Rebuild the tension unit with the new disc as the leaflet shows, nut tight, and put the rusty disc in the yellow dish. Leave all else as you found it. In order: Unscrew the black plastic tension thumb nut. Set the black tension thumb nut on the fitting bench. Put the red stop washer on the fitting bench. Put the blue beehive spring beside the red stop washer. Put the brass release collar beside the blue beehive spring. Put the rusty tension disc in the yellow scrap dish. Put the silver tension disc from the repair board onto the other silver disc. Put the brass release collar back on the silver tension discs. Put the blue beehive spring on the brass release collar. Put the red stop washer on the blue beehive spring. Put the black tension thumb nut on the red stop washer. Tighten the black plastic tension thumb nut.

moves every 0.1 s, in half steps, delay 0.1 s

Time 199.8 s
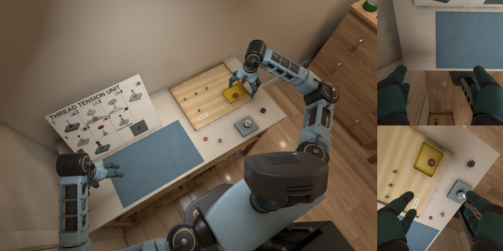C566 R561713399501600499586499448090t518447631i519553631m481553631r481447631e626681367 L423706292500600500586500551112t519566631i519434631m481434631r481566631e435675220

R382524543502528502500
R382526539502528502500
R384528537504528502500
R388528536504526502500
R394526536504524502500
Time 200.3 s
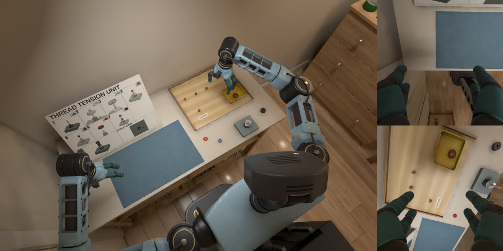C566 R537718407500600499574499433090t518447631i519553631m481553631r481447631e603680372 L423706292500600500586500551112t519566631i519434631m481434631r481566631e435675220

R400524536504524502500
R406524536504522502500
R422522532504520502500
R436518528504516502500
R448514524504514502500
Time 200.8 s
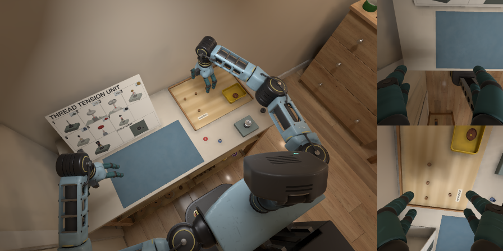C566 R517723413500600499563499422090t518447631i519553631m481553631r481447631e578678368 L423706292500600500586500551112t519566631i519434631m481434631r481566631e435675220

R466510516e382470431
R482504510
R496500504504502500500
hold
hold
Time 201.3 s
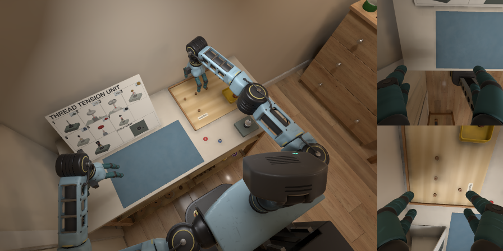C566 R509725416500600499558500419090t518447631i519553631m481553631r481447631e560674359 L422706291500600500586500551112t519566631i519434631m481434631r481566631e435675220

hold
hold
hold
hold
R506494496504494500500t500492500i500508500m500508500r500492500 L506500506504500504500
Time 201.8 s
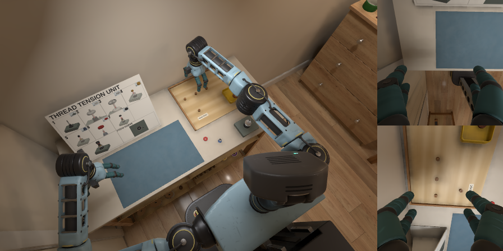C566 R509725417500600500558500419090t518447631i519553631m481553631r481447631e559674358 L422706292500600500586500551112t519566631i519434631m481434631r481566631e435675220

R512490488508488498500t500489500i500512500m500512500r500489500 L510504514506500506500
R520488482512484498500m500510500 L514508522510500506500
R526488476516480498500t500496500e592524548 L516510526512500508500e500500502
R526486474518478498500 L516512528514500508500
R526484472518474496500 L516514532516500510500
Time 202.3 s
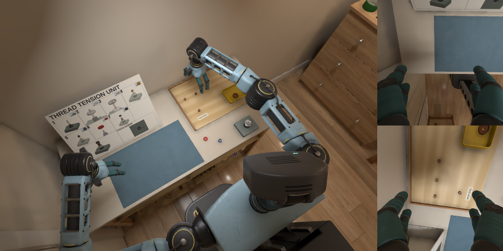C566 R511723415501600506564504423112t518436631i519564631m481564631r481436631e571676366 L424707295497600504586500551112t519566631i519434631m481434631r481566631e435675220

R526484474520472496500 L518514534518500510500
R528486474520470494500 L520516538520500510500
R530486474522468494500 L522516540522500512500
R532486474524466494500 L522516542522500512500
R534488474524464494500 L524518542522500512500
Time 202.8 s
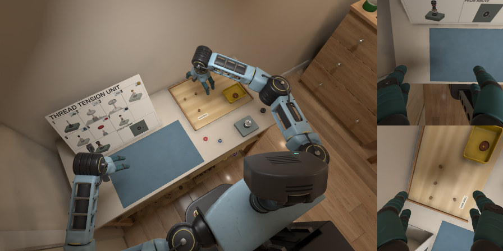C566 R515721411501598521577512437112t518436631i519565631m481565631r481436631e585678370 L426710302490598515586500551112t519566631i519434631m481434631r481566631e435676219

R536490476526464494500 L524518544524500512500
R534492476526462494500 L526520546524500514500
R534494478528462494500 L526520548524500514500
R536496480528460492500 L526522550526502516500
R536498484530460492500 L528522550526502516500
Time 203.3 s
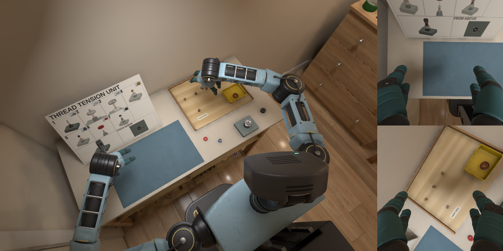C566 R521719407497592538590519461112t518436631i519565631m481565631r481436631e598678372 L430714311482594529586500552112t519566631i519434631m481434631r481566631e435676220

R538502486530460492500 L528522550526502514500
R540504488530460492500 L526520550526500514500
R540506488528460494500 L526520550526500514500
R542508490528460494500 L524522550526500514500
R542508492528462494500 L524522550526500514500
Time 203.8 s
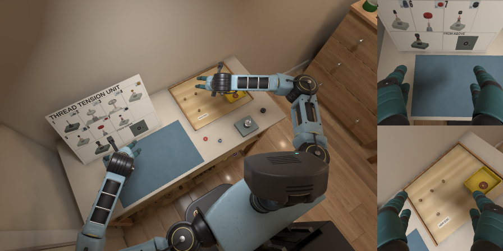C566 R528719405489583554598519491112t518436631i519565631m481565631r481436631e611679372 L435718321473586544586500552112t519566631i519434631m481434631r481566631e434678222

R542510494528462494500 L524522548524500514500
R542512494528462492500 L524520546524500514500
R542514496526464494500 L524520544522500514500e492510532
R542514498526466494500 L522518542522502514500
R542514500524468494500 L520518540522502512500
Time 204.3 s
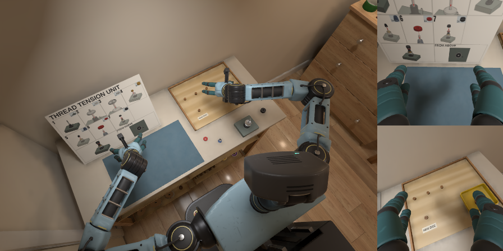C566 R536721404477572565597514519112t518436631i519565631m481565631r481436631e625680368 L439723331465575557586500552112t519566631i519434631m481434631r481566631e433681227

R538514500522470494500 L518518538520502512500
R536516502522470494500 L516518536518500510500
R534516502520472496500 L516516534518500510500
R532514504518474496500 L516514532516500508500
R528514502516478496500 L516512528514500508500
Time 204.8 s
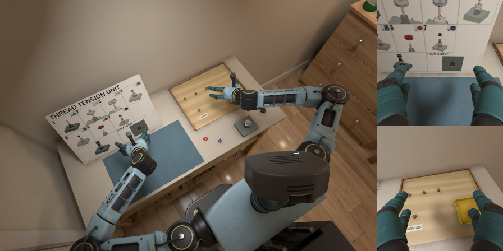C566 R543723405465563569591506540112t518436631i519565631m481565631r481436631e638681361 L442726339460564566586501551112t519566631i519434631m481434631r481566631e432684234

R524512504514482498500 L514510524512500508500
R516510502510486498500 L510506516510500506500
R510506500
hold
hold
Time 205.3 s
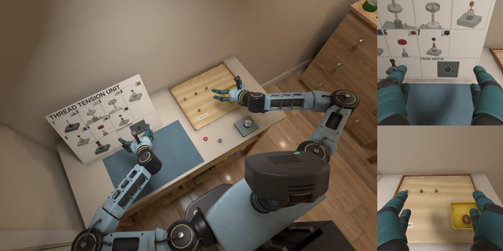C566 R547726406458558570586500551112t518436631i519565631m481565631r481436631e645681356 L444728344457557570586501552112t519566631i519434631m481434631r481566631e431687238

hold
hold
B498500500
B493499500
B485497500
B477496500
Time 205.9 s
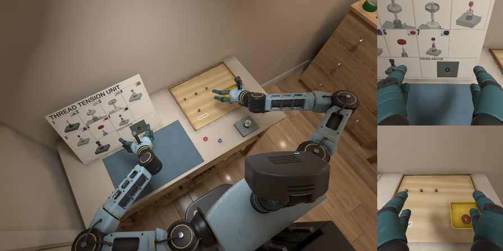C566 R547726405458558570585500552112t518436631i519565631m481565631r481436631e646681355 L444728344458557570586500551112t519566631i519434631m481434631r481566631e432687237

B469494500
B462493500
B455492500
B449491499
B443490499
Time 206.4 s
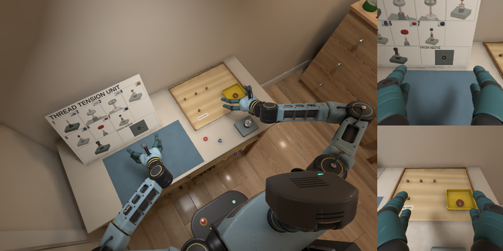C566 R559726392458558570586500552112t518436631i519565631m481565631r481436631e657681342 L456728330457557571586500551112t519566631i519434631m481434631r481566631e443687224

L502498498 B439489500
B435488500
B431487500
B428487499
B427487499
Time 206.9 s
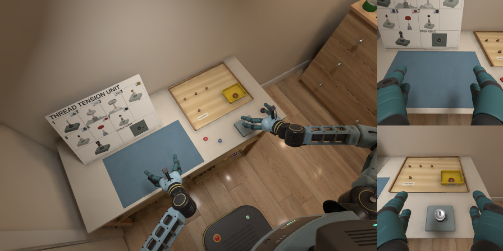C566 R580726367458558570586500552112t518436631i519565631m481565631r481436631e679681317 L477728306458557571586500551112t519566631i519434631m481434631r481566631e465687199

B427487499
B427487500
B428487500
B430487500
B434488500
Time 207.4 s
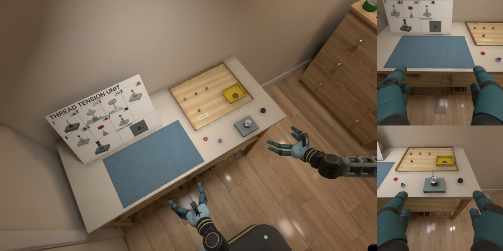C566 R606726338458558570586500552112t518436631i519565631m481565631r481436631e704681288 L503728277458557571586500551112t519566631i519434631m481434631r481566631e490687171

B438489500
B442490499
B447490499
B454491500
B461493500
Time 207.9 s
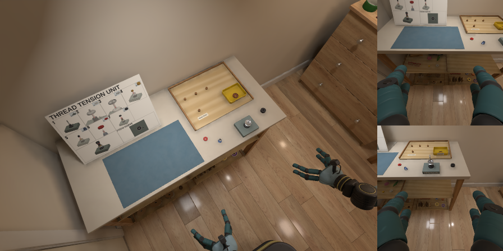C566 R627726313458558570586500551112t518436631i519565631m481565631r481436631e725681263 L524728252458557571586500551112t519566631i519434631m481434631r481566631e511687147

B468495500
B475496500
B483497500
B491498500
hold
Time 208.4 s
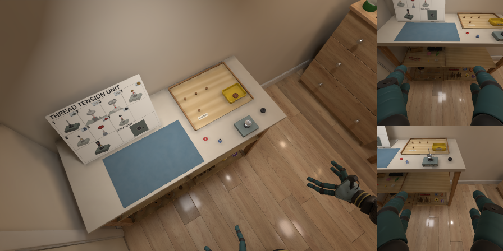C566 R638726301458558570586500551112t518436631i519565631m481565631r481436631e735681251 L534728240458556571586500551112t519566631i519434631m481434631r481566631e522687134

hold
hold
hold
hold
hold
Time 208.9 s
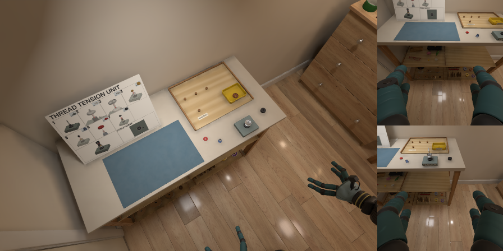C566 R638726301458558570586500551112t518436631i519565631m481565631r481436631e736681251 L535728240458557571586500551112t519566631i519434631m481434631r481566631e522687134

hold
hold
R500500498 L500500498
R502504498e500508500 L502506498e500508500
R502512498e500516500 L502514498e500516500
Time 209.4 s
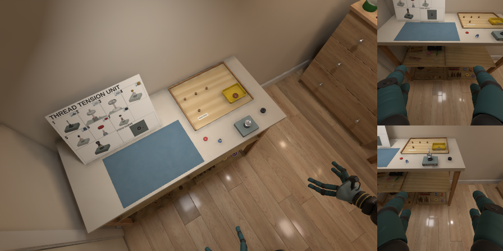C566 R638726301458558570586500551112t518436631i519565631m481565631r481436631e736681251 L535728240458557571586500551112t519566631i519434631m481434631r481566631e522687134

R502524498e498524500 L502522498e500526502
R500532498e498534502 L500532498e500534502
R500542498e498542502 L500540498e500542500
R500550498e498548502 L500550498e500548502
R500558498e498554502 L500558498e500554502
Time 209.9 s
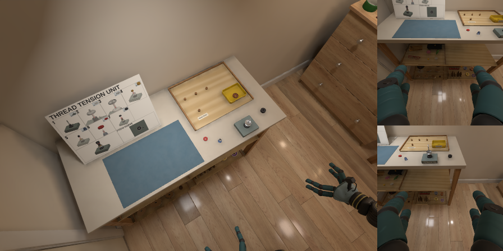C566 R638732301458558570586500551112t518436631i519565631m481565631r481436631e736686251 L535733240458557571586500551112t519566631i519434631m481434631r481566631e522692134

R500566498e498560502 L500568498e500562502
R500568498e498564502 L500568498e500566502
R500566498e498566500 L502566498e500566502
R502560498e500564500 L502560498e500562502
R502560498e500562500 L502562498e500562502
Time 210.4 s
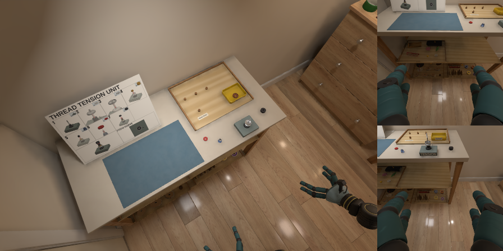C566 R638744301458558570586500551112t518436631i519565631m481565631r481436631e736697251 L535746240458557571586500551112t519566631i519434631m481434631r481566631e522703134

R502560498e500562500 L500560498e500562502
R500560498e498562502 L500560498e500562502
R500564500e498564502 L500564498e500564502
R500564498e498564502 L500564498e500566502
R500564498e498566500 L500564500e500566502
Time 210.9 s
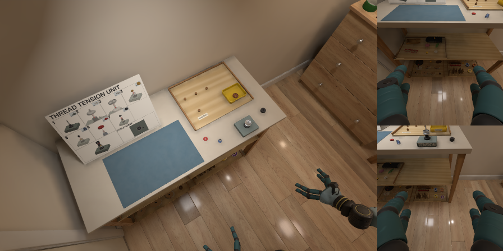C566 R638756301458558570586500551112t518436631i519565631m481565631r481436631e736709251 L535758240458557571586500551112t519566631i519434631m481434631r481566631e522715134

R500560498e500562500 L500560500e500562502
R500558498e500560500 L502558498e500560502
R502556498e500558500 L502556498e500558500
R502554498e500556500 L502554498e500556500
R502550498e500554500 L500550498e500554500
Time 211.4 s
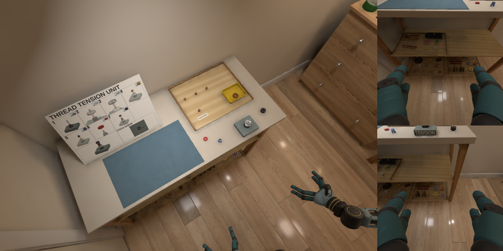C566 R638768301458558570586500551112t518436631i519565631m481565631r481436631e736721251 L535770240458557571586500551112t519566631i519434631m481434631r481566631e522727134

R500554500e498556502 L500554498e500556502
R500558500e498560502 L500558498e500560502
R500560500e498562502 L500560498e500562502
R500562498e500564500 L500562500e500564502
R500558498e500560500 L500558500e500562502
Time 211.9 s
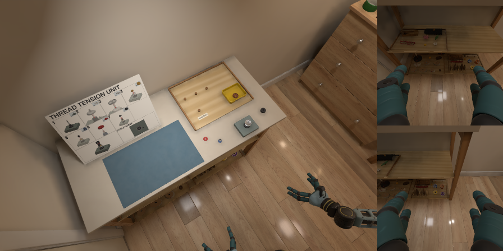C566 R638779301458558570586500551112t518436631i519565631m481565631r481436631e736732251 L535781240458557571586500551112t519566631i519434631m481434631r481566631e522738134

R500560498e500560500 L502560500e500560502
R502554498e500554500 L502554498e500554500
R502552498e500552500 L500552498e500552500
R502548498e500552500 L500548498e500552500
R500552498e498554502 L500552498e500554500
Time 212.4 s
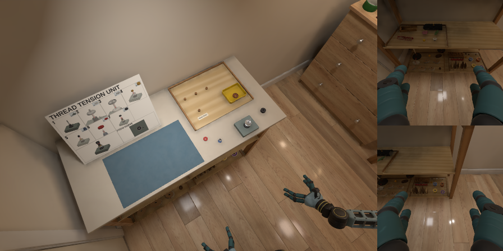C566 R638790301458558570586500551112t518436631i519565631m481565631r481436631e736743251 L535792240458557571586500551112t519566631i519434631m481434631r481566631e522749134

R500554500e498556502 L500554498e500556502
R500556500e498558502 L500556498e500558502
R500560500e498562502 L500560500e500562502
R500560498e500562500 L502560500e500562502
R500556498e500558500 L502558500e500558502
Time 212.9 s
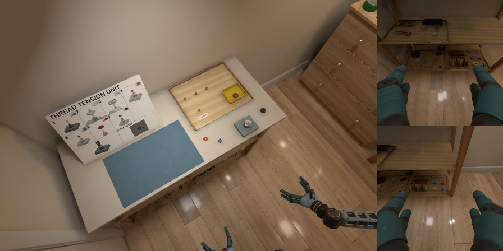C566 R638801301458558570586500551112t518436631i519565631m481565631r481436631e736754251 L535803240458557571586500551112t519566631i519434631m481434631r481566631e522760134

R500552498e500554500 L500552498e500554500
R500552498e500554500 L500552498e500554500
R500552498e500554500 L500550498e500554500
R502552500e500552500 L500552498e500554502
R502550500e500554500 L500550500e500554500
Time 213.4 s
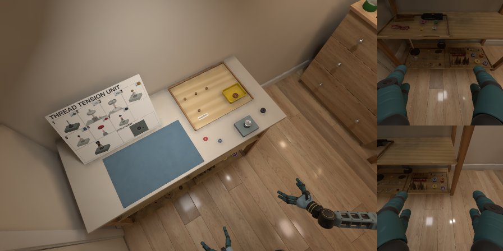C566 R638812301458558570586500551112t518436631i519565631m481565631r481436631e736765251 L535813240458557571586500551112t519566631i519434631m481434631r481566631e522771134

R502544500e500550500 L500546498e500550500
R500538498e500550500 L500538498e500548500
R500530498e500538500 L502530498e500538500
R500522498e500528500 L502522500e500528502
hold
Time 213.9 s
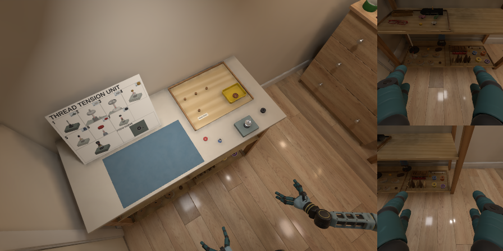C566 R638820301458558570586500551112t518436631i519565631m481565631r481436631e736775251 L535821240458557571586500551112t519566631i519434631m481434631r481566631e522780134

L500506500
hold
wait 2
R500506500e498506502 L500506498e500506500
R500516500e500516502 L500516498e500516502
R500528500e500530502 L500528498e500530502
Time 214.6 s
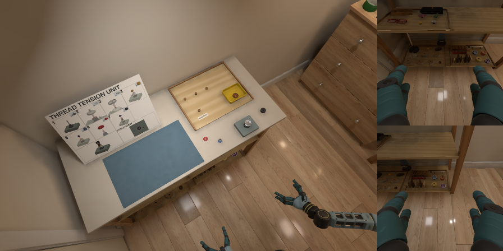C566 R638821301458558570586500551112t518436631i519565631m481565631r481436631e736776251 L535823240458557571586500551112t519566631i519434631m481434631r481566631e522782134

R500542498e500544500 L502542500e500546502
R500556498e498552500 L502556500e500552502
R500560498e498552502 L500560500e500554502
R500562500e498556502 L500562498e500556502
R500562500e500560500 L500562498e500560500
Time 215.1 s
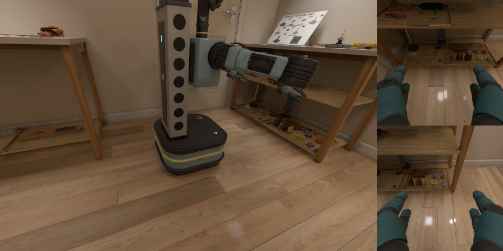C529 R652563470575558531538500408112t518436631i519565631m481565631r481436631e589517381 L607564581576557531538500407112t519566631i519434631m481434631r481566631e504523609

R500558498e500558500 L498558500e500558500
R498556498e500558500 L500558500e500558500
R498554498e500556500 L500554500e502556500
R498556500e500558500 L500556500e502558500
R500554500e500556500 L498554500e500556500
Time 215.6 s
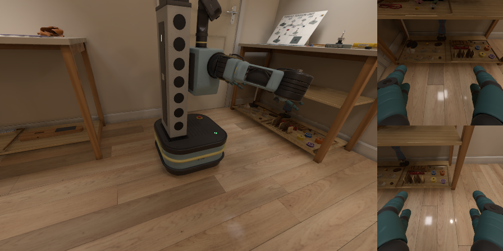C529 R652574470575558531538500408112t518436631i519565631m481565631r481436631e588528381 L607576581576557531538500407112t519566631i519434631m481434631r481566631e504534609

R500552500e500554502 L498552500e500556500
R500554500e500554502 L498554500e500556500
R498552500e500554500 L500552498e502554500
R498552500e500552500 L500552498e502552500
R498548500e500550500 L500548500e502550500
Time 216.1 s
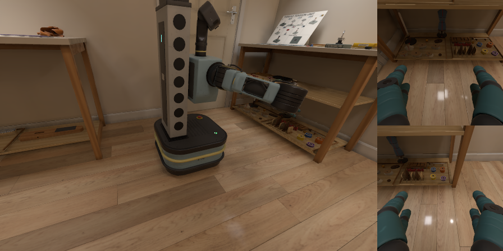C529 R652585470575558531538500408112t518436631i519565631m481565631r481436631e589539381 L607586581576557531538500407112t519566631i519434631m481434631r481566631e504545609

R500548500e500550500 L498548500e500550500
R500548500e500550500 L498550500e500550500
R500548500e500550500 L498548500e500550500
R500548500e500550500 L500548500e502550500
R500550500e500550500 L500548500e502550500
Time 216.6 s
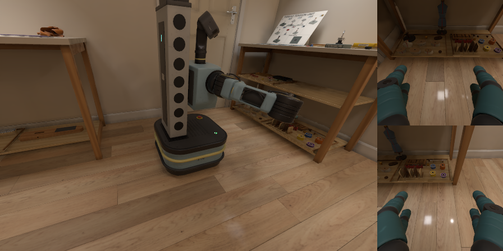C529 R652594470575558531538500408112t518436631i519565631m481565631r481436631e589549381 L607596581576557531538500407112t519566631i519434631m481434631r481566631e504554609

R498546500e500550500 L500546500e502550500
R498542500e500548500 L500542500e502550500
R498530500e500542498 L498532500e500542500
R500518498
hold
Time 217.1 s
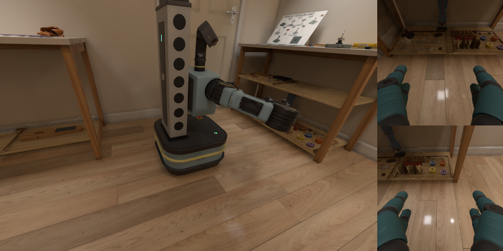C529 R652603470575558531538500408112t518436631i519565631m481565631r481436631e589558381 L607605581576557531538500407112t519566631i519434631m481434631r481566631e504563609

hold
hold
hold
R500504500511508506500
R502508500522514515500
R502514502533520521500
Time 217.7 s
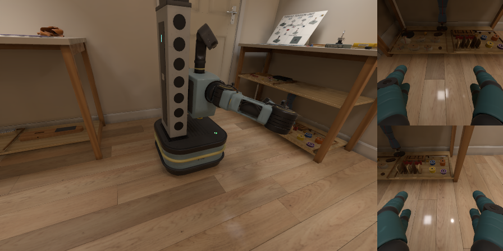C529 R652604470575558531538501407112t518436631i519565631m481565631r481436631e588560381 L607606581576557531538500407112t519566631i519434631m481434631r481566631e504565610

R504516499538524525500
R504520501540524525500
R504522499538526525500
R502524502538524525500
R504526501538524525500
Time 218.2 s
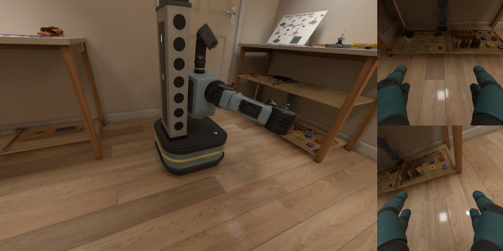C529 R653607470571561535521528406112t518436631i519565631m481565631r481436631e588560380 L607606581576557531538500407112t519566631i519434631m481434631r481566631e504565610

R505528503540524525500
R505530503540524525500
R507532503538526525500
R505534503538526525500
R507534503538524525500
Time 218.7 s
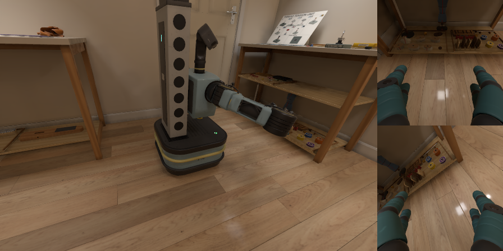C529 R654613471567563540500553415112t518436631i519565631m481565631r481436631e588562380 L607606581576557531538500407112t519566631i519434631m481434631r481566631e504565610

R505536505540524525500
R505538505540524525500
R503538506538524525500
R503540504538524527500
R501540504538524527500
